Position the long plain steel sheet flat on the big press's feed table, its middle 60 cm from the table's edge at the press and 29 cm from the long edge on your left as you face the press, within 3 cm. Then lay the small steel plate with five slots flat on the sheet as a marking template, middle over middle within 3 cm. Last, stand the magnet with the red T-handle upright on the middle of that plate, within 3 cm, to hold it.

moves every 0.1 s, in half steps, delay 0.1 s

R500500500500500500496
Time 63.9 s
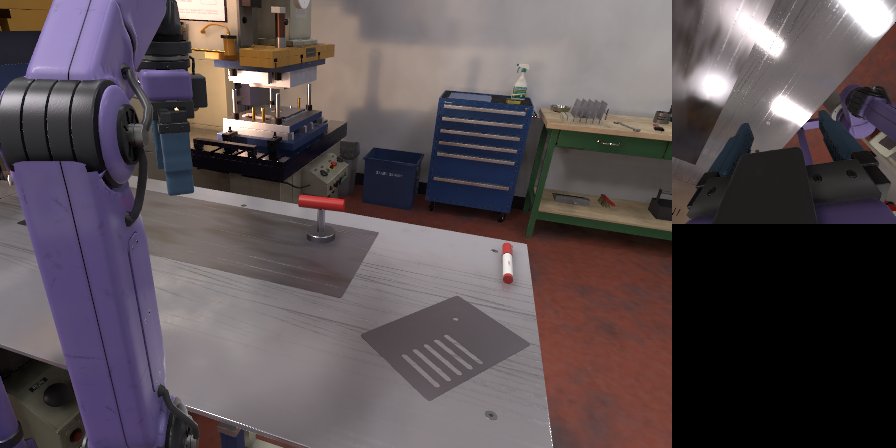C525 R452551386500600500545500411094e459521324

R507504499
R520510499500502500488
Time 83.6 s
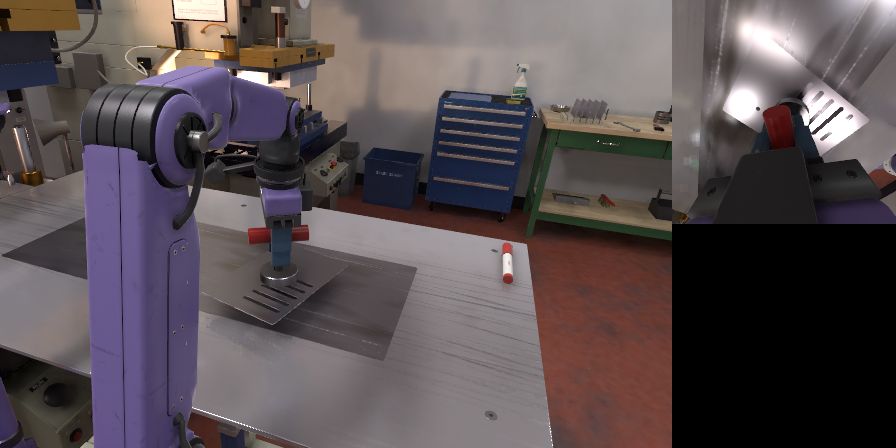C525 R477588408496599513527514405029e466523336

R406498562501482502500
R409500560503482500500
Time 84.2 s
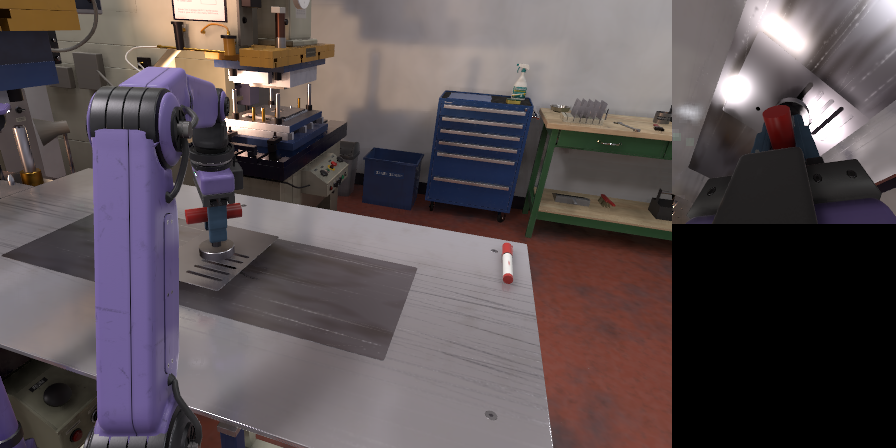C525 R450592426494599513543514411029e458527352

R497522503e504508505
R504510499e504504499
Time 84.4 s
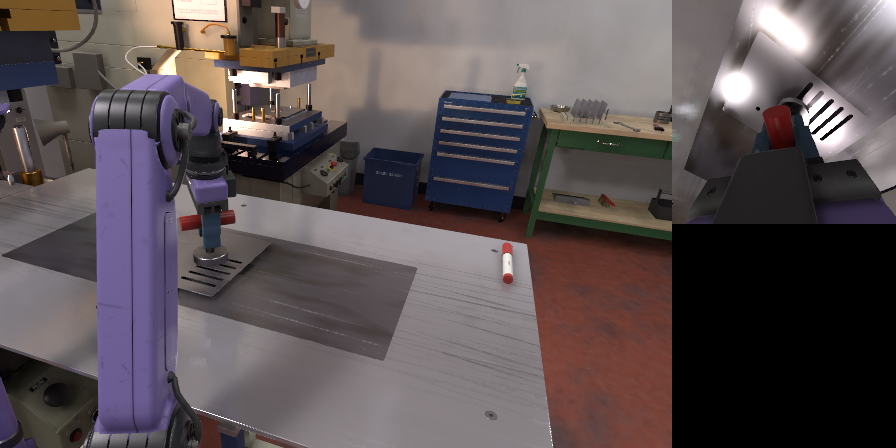C525 R449595427493599513544515411029e458528353

hold
hold
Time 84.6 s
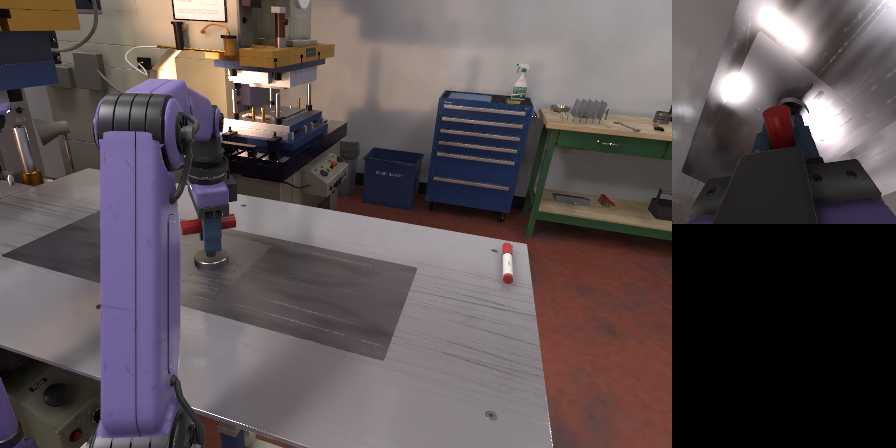C525 R449596427494599513544514411029e458528353

R500502500500500500536
hold
hold
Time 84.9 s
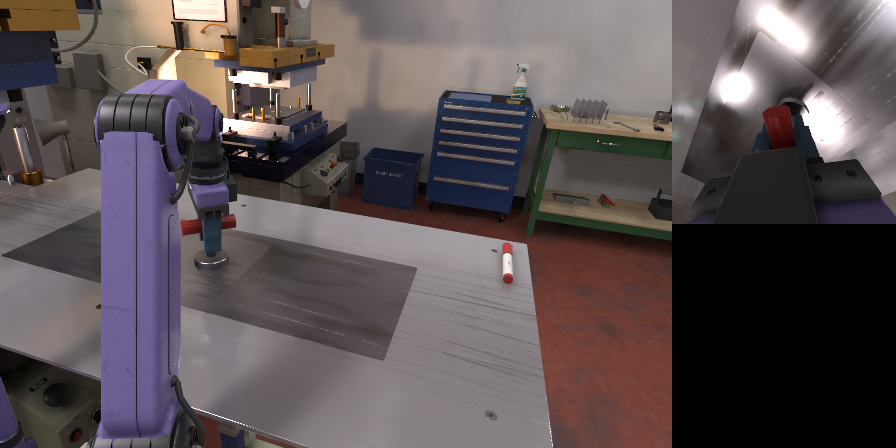C525 R449596427494599513544514411029e458528353

hold
hold
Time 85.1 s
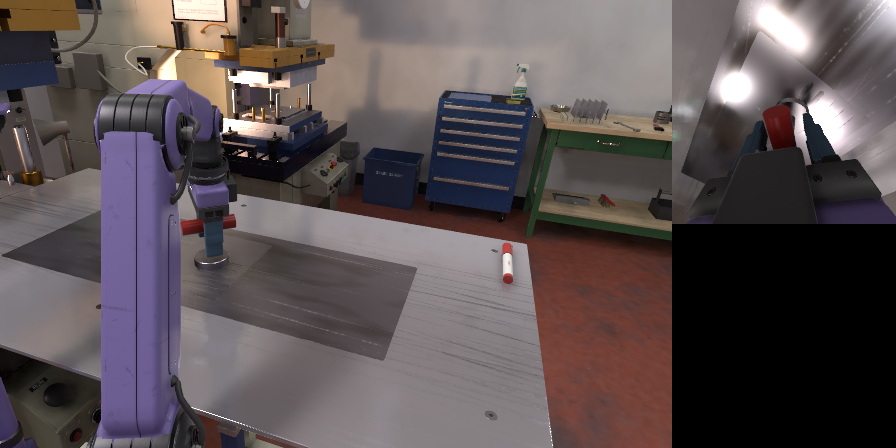C525 R449596427494599513544514411065e458528353

hold
R502498499
R500488497
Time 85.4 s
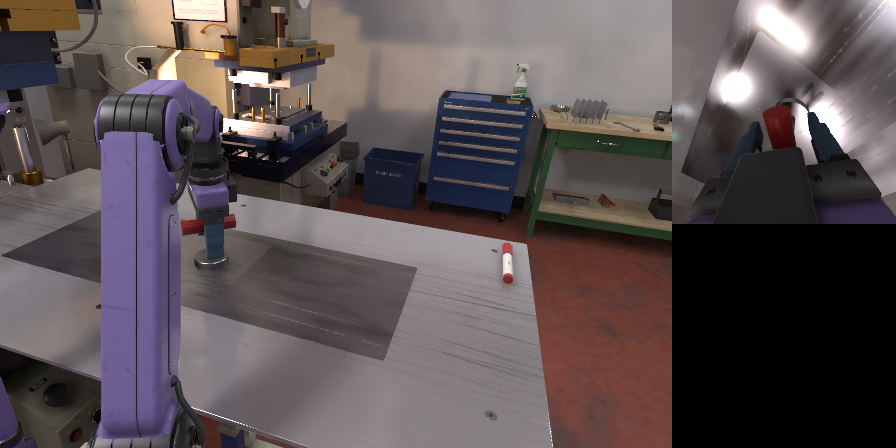C525 R449596427494599513544514411065e458528353

R502474496
R503454495
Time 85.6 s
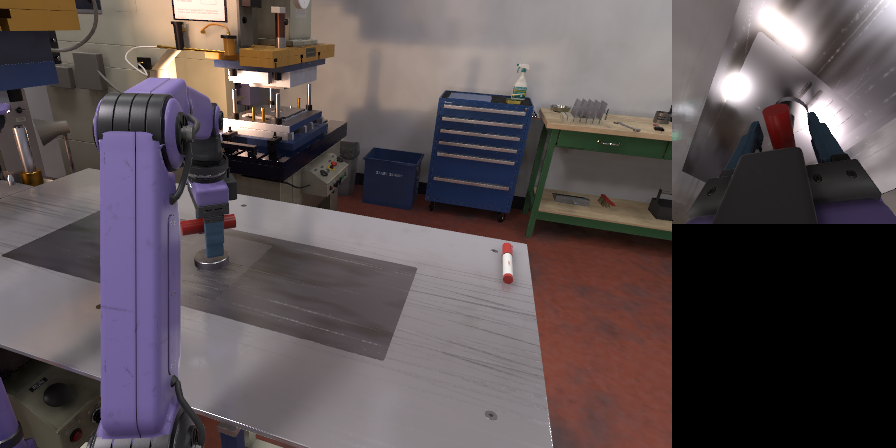C525 R449593426494599513544515411065e459527352

R505438490
R504426486
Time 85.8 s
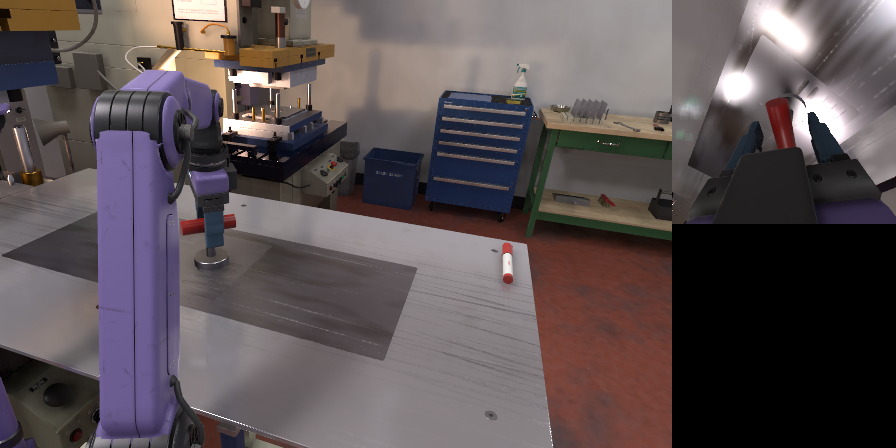C525 R449586425494599513544515411065e459527350

R502422477
R498430454
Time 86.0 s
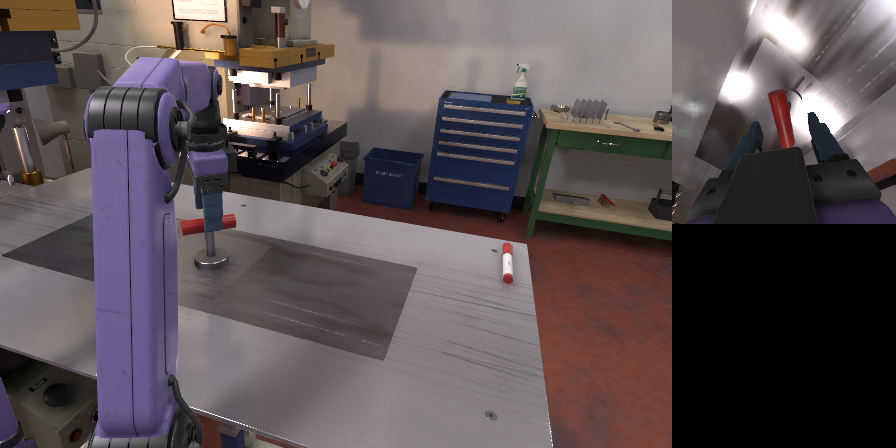C525 R450577423494599513544515411065e458525348

R494446431
R491460428
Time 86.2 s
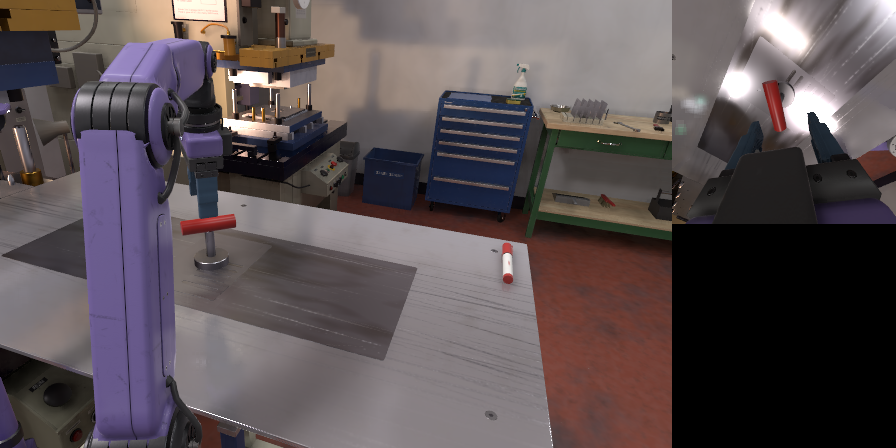C525 R449571415494599513544515411065e459523341

R491468437
R494476453
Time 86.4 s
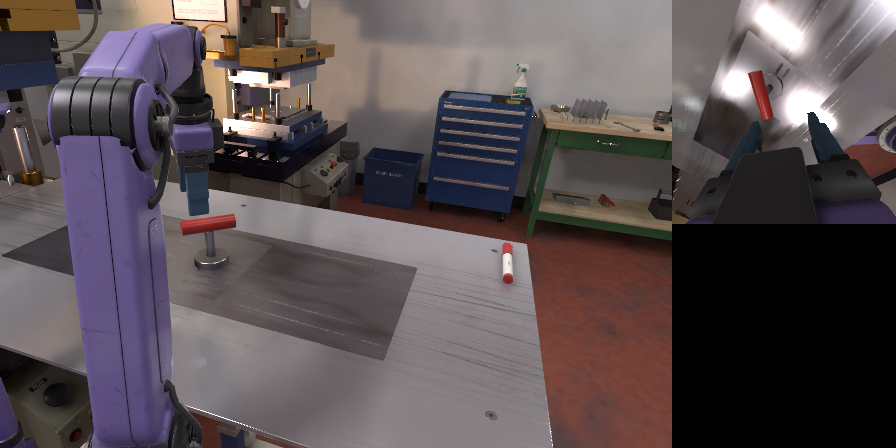C525 R448567408494599513544515411065e459522334

R497486469
R500494484
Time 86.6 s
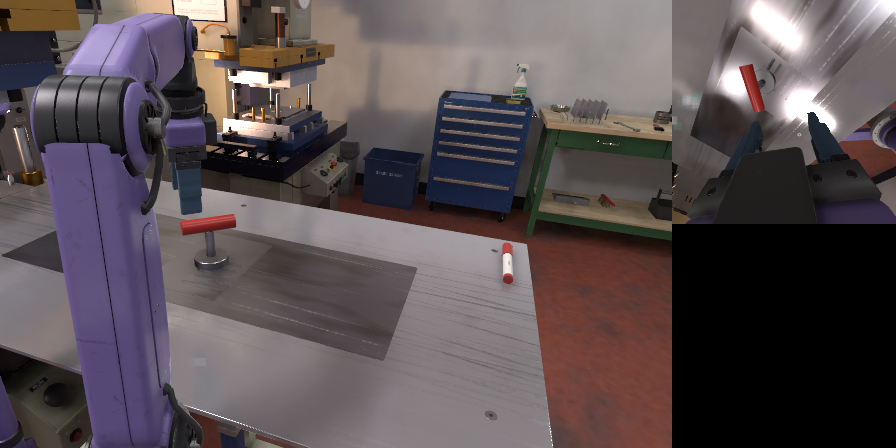C525 R448566404494599513544515411065e460522331

hold
hold
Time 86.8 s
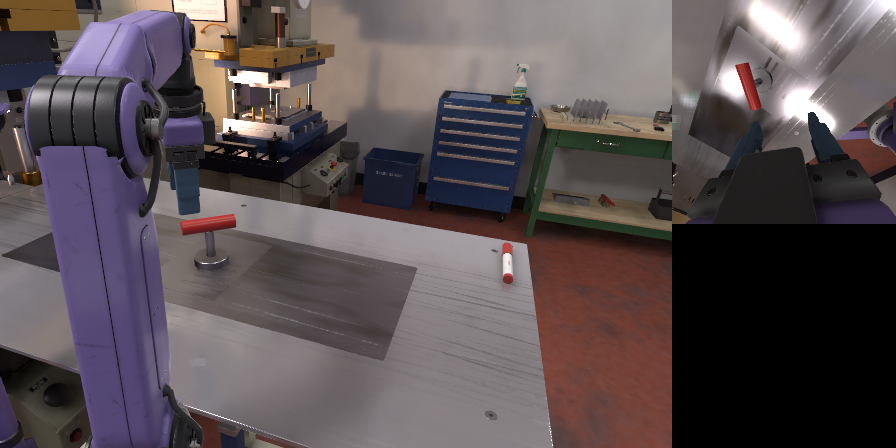C525 R448565404494599513544515411065e460522331

hold
hold
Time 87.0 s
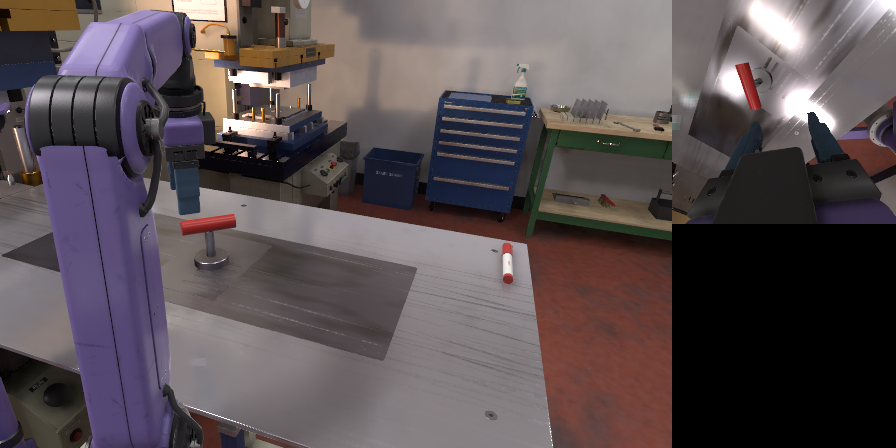C525 R448565404494599513544514411065e460522331

hold
hold
